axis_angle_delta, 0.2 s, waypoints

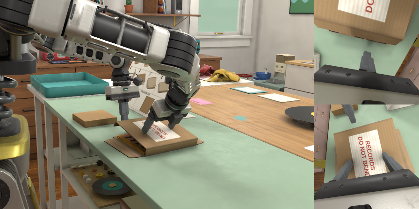R 443 123 58, -14 63 -76, 97 22 0, 90. L 379 288 44, 4 -17 -99, -98 -22 0, 0. Base. Camera 37 -927 402, 35 91 -23, 94 -35 2

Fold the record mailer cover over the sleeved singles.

right position: 0.1 0.2 -0.2; rotation: -0.04 0.66 -0.75 0.5; gripper: 9.0
left position: 0.5 -2.6 -3.0; rotation: 0.97 0.22 0.00 9.0
base: 0.0 0.0 0.0
